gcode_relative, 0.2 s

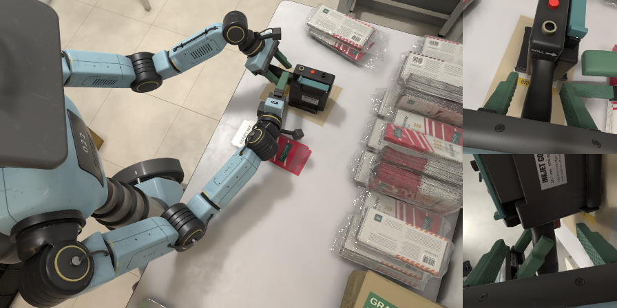R 606 99 84, 62 75 -23, -15 -16 -97, 95. L 627 148 78, 49 -47 -73, -70 -72 -1, 58. Camera 363 -384 999, 3 36 -93, 93 -35 -10

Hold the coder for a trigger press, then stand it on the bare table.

T1 G91 G1 X2.8 Y4.2 Z-1.0
T2 G91 G1 X-0.6 Y-0.9 Z-2.1 A0.0 B0.0 C0.0 S18.0
